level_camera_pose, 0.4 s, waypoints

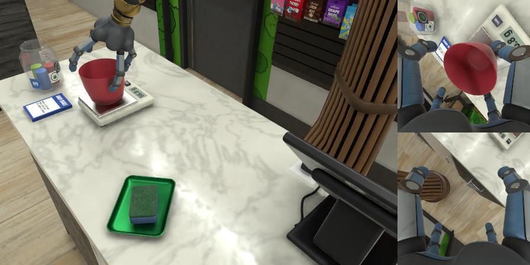R 35 329 1329, -4 94 -33, -63 23 74, 195, tips 0 -110 179, 109 0 179, 0 109 179, -109 0 179. L -318 501 933, -50 87 5, 68 36 64, 165, tips 0 93 179, 92 0 179, 0 -91 179, -91 0 179. Camera 668, 0 64 77, 100 0 0
R509582582496594467437523574195t500500500i500500500m500500500r500500500 L420625483450587505568536564165t500500500i500500500m500500500r500500500

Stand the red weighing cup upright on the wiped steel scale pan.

L426602482450587505568536564195t500516500i518500500m500481499r482500499
